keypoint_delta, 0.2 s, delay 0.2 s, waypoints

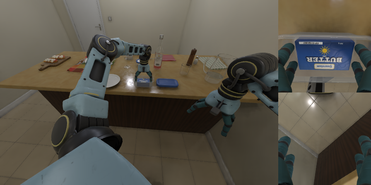R 277 329 212, 0 100 0, -64 0 77, 112, tips 19 -66 131, 19 66 131, -19 66 131, -19 -66 131. L 34 409 607, 0 100 0, 100 0 -7, 103, tips 18 59 132, 19 -60 132, -19 -59 132, -19 60 132. Camera 458, 0 67 75, 100 0 0

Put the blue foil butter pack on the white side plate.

R500499501 L500512500505500500496500500t501503499i500499500m500499500r500501500
